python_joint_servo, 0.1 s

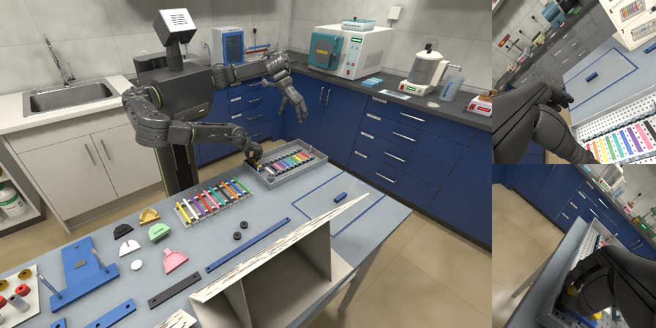R joints 97 23 -112 106 85 -31 10, 444 67 32, 0 4 -100, 24 97 4, 10, tips 12 26 104, 20 46 105, 5 51 104, -9 36 47, -18 35 43. L joints 109 51 -90 110 74 -81 61, 539 181 228, 0 0 -100, -100 0 0, 81, tips 13 10 103, 18 -89 104, 3 -90 105, -11 -90 102, -24 -88 86. Torso joints 680. Base. Camera 1005 -582 647, -55 59 -60, 73 68 0
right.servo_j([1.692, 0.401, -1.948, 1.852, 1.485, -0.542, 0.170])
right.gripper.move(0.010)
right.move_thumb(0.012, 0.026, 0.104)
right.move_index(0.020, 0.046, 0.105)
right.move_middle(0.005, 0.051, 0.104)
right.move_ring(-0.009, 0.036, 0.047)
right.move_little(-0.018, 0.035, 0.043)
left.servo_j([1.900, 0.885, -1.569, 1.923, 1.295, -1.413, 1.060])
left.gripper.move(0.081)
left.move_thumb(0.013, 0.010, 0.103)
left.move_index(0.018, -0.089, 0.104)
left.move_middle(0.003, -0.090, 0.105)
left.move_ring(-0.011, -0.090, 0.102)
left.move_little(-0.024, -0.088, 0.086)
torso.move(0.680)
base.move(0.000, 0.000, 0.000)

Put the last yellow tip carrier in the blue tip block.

right.servo_j([1.696, 0.402, -1.946, 1.857, 1.486, -0.545, 0.173])
right.gripper.move(0.011)
right.move_thumb(0.012, 0.025, 0.104)
right.move_index(0.020, 0.047, 0.105)
right.move_middle(0.005, 0.053, 0.104)
right.move_ring(-0.009, 0.036, 0.046)
right.move_little(-0.018, 0.034, 0.043)
left.servo_j([1.901, 0.886, -1.569, 1.925, 1.296, -1.414, 1.061])
